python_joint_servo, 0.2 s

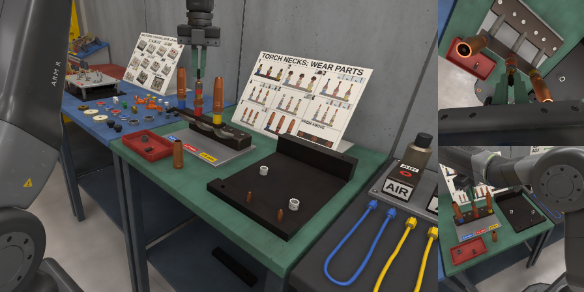R joints -21 40 49 0 92 -13, 641 159 235, 0 0 -100, 56 -83 0, 9. Torso joints 413. Base. Camera 56 -346 390, 73 52 -45, 60 -80 5
arm.servo_j([-0.374, 0.693, 0.850, 0.001, 1.601, -0.219])
arm.gripper.move(0.009)
torso.move(0.413)
base.move(0.000, 0.000, 0.000)

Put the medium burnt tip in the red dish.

arm.servo_j([-0.400, 0.651, 0.883, -0.009, 1.592, -0.163])
arm.gripper.move(0.000)
